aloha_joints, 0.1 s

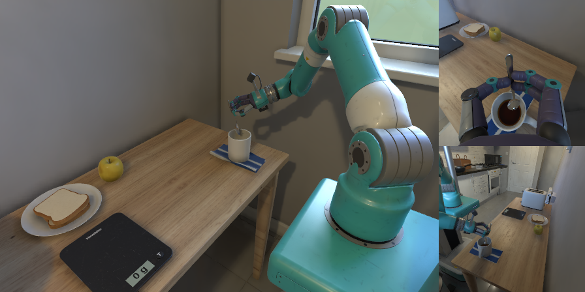R joints 46 49 94 56 81 -75, 519 -182 183, 71 57 -41, 64 -77 4, 0, tips 0 -9 107, 10 6 109, -10 5 108. Torso joints 532. Camera 58 492 564, 51 -67 -54, -80 -60 0
[0.809, 0.853, 1.637, 0.972, 1.405, -1.311, 0.00, 0.000, -0.009, 0.107, 0.010, 0.006, 0.109, -0.010, 0.005, 0.108, 0.532]

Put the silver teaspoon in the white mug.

[0.811, 0.936, 1.656, 1.016, 1.384, -1.469, 0.00, 0.000, -0.007, 0.106, 0.010, 0.004, 0.107, -0.010, 0.004, 0.107, 0.532]
